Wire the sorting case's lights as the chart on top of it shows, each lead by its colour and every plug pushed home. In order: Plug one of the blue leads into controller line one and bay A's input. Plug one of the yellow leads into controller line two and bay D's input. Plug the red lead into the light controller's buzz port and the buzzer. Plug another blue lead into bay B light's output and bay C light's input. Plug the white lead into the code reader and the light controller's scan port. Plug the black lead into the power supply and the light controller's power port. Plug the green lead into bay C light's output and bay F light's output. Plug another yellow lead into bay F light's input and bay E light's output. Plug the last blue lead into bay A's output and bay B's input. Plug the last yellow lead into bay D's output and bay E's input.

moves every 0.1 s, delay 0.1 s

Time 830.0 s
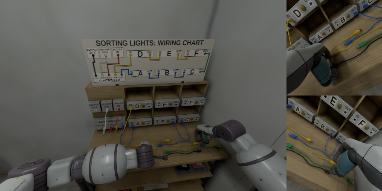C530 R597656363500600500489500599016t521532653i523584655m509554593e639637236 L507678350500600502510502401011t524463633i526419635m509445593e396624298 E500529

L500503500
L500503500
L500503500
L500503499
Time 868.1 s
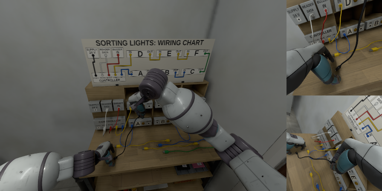C530 R499596360518597515437500577000t523544653i526570655m509556579e598608313 L455671347523597512522507403035t522481653i522406655m509446593e347595264 E500529

R501497500e507489502 L505501501501496509500t500491500i501505500
Re508489502 L504503500501497507500t500501500i500503500
R500498500e507488502 L503501500500498505500t500498499i501508499m500500498
Lt500499500i500501500m499500500
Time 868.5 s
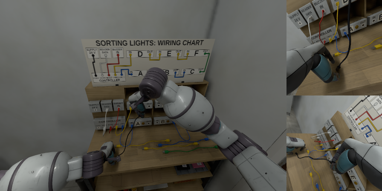C530 R500595360518597515437500578000t523544653i526570655m509556579e601603314 L456672348513598514526511404027t522476653i522412654m509446592e351599269 E500529

L500500500500500501500t500499500m500500501
Lt500496500i500502500m500499500
Lt500498500i500499500m500500501
Lt500497500i500502500m499500500
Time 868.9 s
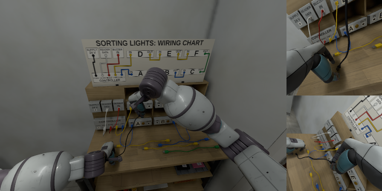C530 R500595360518597515437500577000t523544653i526570655m509556579e601603314 L456672348512598514526511404023t522473653i523414654m509446592e352599269 E500529

Lt500499500i500498500m500500501
hold
hold
L501500499503499497500t500498500i500502500
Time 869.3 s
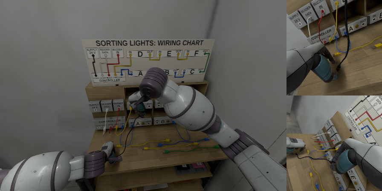C530 R500595360518597515437500577000t523544653i526570655m509556579e601603314 L456672348512598514526511404023t522472653i523412654m509446593e352599269 E500529

L502500498505499494500t500495500i500503500
L501501497506499492500i500503500
L501500497507498492500t500499500i499500500
L501501497507498492500t499497499i500504499m500500498
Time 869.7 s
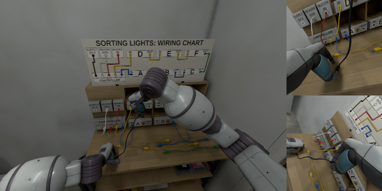C530 R500595360518597515437499577000t523544653i526570655m509556579e601603314 L457672347521595522529516406017t522468653i523415654m509446593e350600264 E500529

L502501498507498492500t499500500i500502500m499500500
L502501499507499492500t500499500i500501500m499500500e496501489
L502501498507499492500t500496500i500503500m500500498
L501500498507498492500t500500501i500500501m500500501
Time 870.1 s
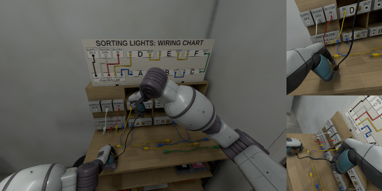C530 R500595360518597515437499577000t523544653i526570655m509556579e601603314 L458672347531589532533521408015t522466653i523417654m508446592e348601259 E500529

L502501497507498492500t500498500i500501500m501500500
L502501498507499492500t500502500i500499500m500500502
L502502498506499492500t500502500
L501501499504499495500
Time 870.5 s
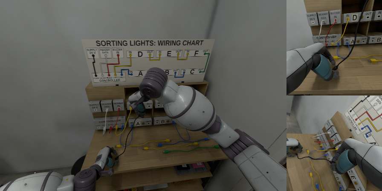C530 R500595360518597515437499577000t523544653i526570655m509556579e601603314 L460672346540582541538526411015t521466653i523417654m508446593e347603254 E500529

hold
hold
R500500500
hold
hold
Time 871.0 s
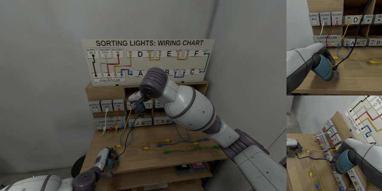C530 R500595360518597515437500577000t523544653i526570655m509556579e601603314 L460672346541581542539526412016t521467653i523417654m508446593e347604254 E500529

hold
hold
Lt500497500i500501500
Lt500494500i500504500
hold
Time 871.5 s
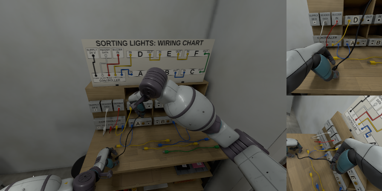C530 R500595360518597515437500577000t523544653i526570655m509556579e601603314 L460672346541581542539526412013t521465653i523418655m508446593e347604254 E500529

Lt500495500i500504500
Lt500496500i500504500
Lt500496500i501504500
Lt500496500i501504500
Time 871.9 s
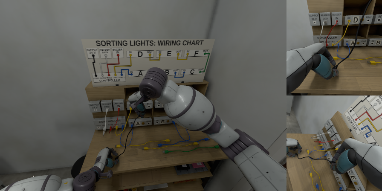C530 R500595360518597515437500577000t523544653i526570655m509556579e601603314 L460672346541581542539526412004t522459653i524423655m508446593e347604254 E500529

Lt500495500i501504500
Lt500495500i500504500
Lt500498500i500502500
Lt500495498i500505498m500500499
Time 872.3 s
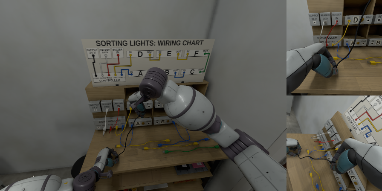C530 R500595360518597515437500577000t523544653i526570655m509556579e601603314 L460672346541581542539526412000t522455654i524425655m508446593e347604254 E500529

Lt501488496i502512496m500500496
Rt503517495 Lt502482493i503517494
Lm500500496
Lt503483494i503517494m500500496
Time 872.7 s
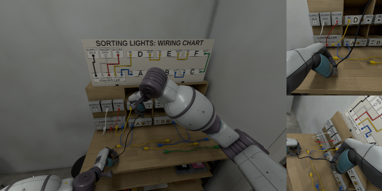C530 R500595360518597515437500577000t523544653i526570655m509556579e601603314 L460672346541581542539526412000t521453652i525427654m508446589e347604254 E500529

Lm500500496
Lm500500496
Lm500500496
hold
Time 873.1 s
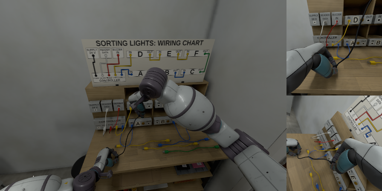C530 R500595360518597515437500577000t523544653i526570655m509556579e601603314 L460672346541581542539526412000t521453652i525427654m508445584e347604254 E500529

Lm500500496
hold
R498500499501500499500 L500499500
R496501499501499499500 L499497500i502517494m500499498
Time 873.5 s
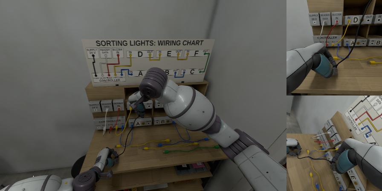C530 R499595360519597516437500577000t523544653i526570655m509556579e601603315 L460672346541581542539526412000t521453652i525427654m508445580e347604254 E500529

R494501499501498499500 L498495500
R492501498501497498500 L498493500
R489501496502496498500 L498490500
R486502496502496498500 L497488499
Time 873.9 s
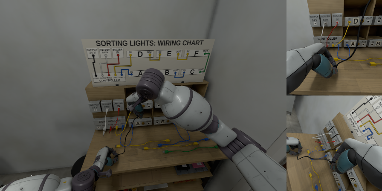C530 R496596359520596518434500575000t523544653i526570655m509556579e599602316 L459668346541581542539527412000t520453652i525427654m508444578e346602253 E500529

R485502496502496497500 L495487499499500501500
R484502496502495497500 L491486500497501503500t505483494e493483501
R484502496502495498500 L487485500495501504500
R484503497502495499500 L484485500494502506500
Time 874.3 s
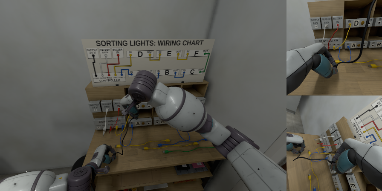C530 R490596358523595523429500570000t523544653i526570655m509556579e594602318 L455663346539584539537525410000t521453653i525427654m508444578e343596253 E500529

R483504497502494499500 L480485500493502508500
R482504496501494499500 L477485501492503509500
R482503496501494499500 L477485500491503509500
R482504497502494499500 L477485500491503509500
